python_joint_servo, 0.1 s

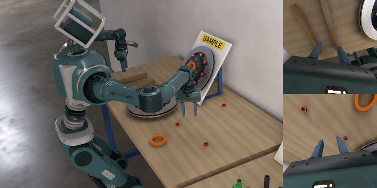R joints 100 69 -103 109 -88 85 -17, 422 -337 100, 0 0 -100, -83 56 0, 42. L joints 90 72 -80 132 -84 97 -151, 328 268 148, 1 0 -100, -52 -85 0, 52. Torso joints 377. Base. Camera -235 -1625 968, 29 84 -45, 92 -38 -13
right.servo_j([1.745, 1.208, -1.790, 1.900, -1.530, 1.491, -0.294])
right.gripper.move(0.042)
left.servo_j([1.567, 1.260, -1.393, 2.312, -1.458, 1.696, -2.631])
left.gripper.move(0.052)
torso.move(0.377)
base.move(0.000, 0.000, 0.000)

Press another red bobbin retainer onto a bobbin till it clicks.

right.servo_j([1.732, 1.295, -1.779, 1.808, -1.537, 1.513, -0.498])
